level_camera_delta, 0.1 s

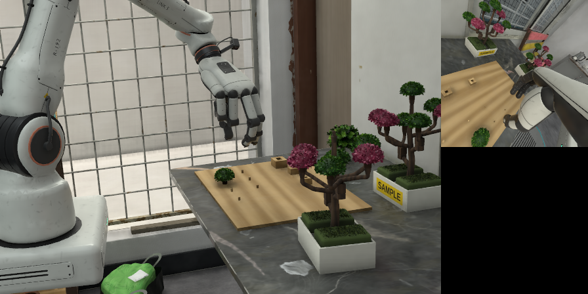R 24 385 1471, 0 100 0, 59 0 -81, 60, tips 21 26 177, 33 107 178, 8 108 178, -14 58 94, -30 55 84. Base. Camera 544, -1 27 96, 100 6 0

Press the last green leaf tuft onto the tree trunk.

R477527541501496500499t501499500i500499500m500499500r500500500l500500500 B500500500
